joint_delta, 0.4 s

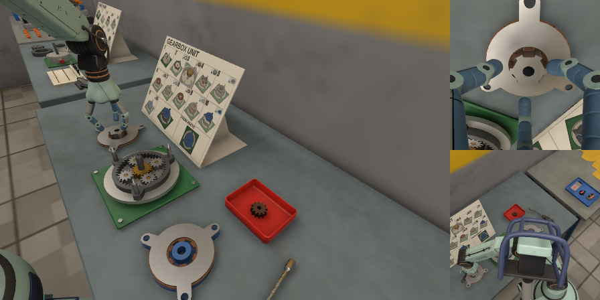R joints -61 25 99 -12 52 48, 227 435 58, 0 -1 -100, 94 34 0, 59, tips 0 -38 147, 32 19 146, -33 19 146. Torso joints 198. Base. Camera 350 -281 465, 28 73 -62, 94 -33 3

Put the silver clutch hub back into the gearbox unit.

R501503502500491500501t500500500i501500500m500500500
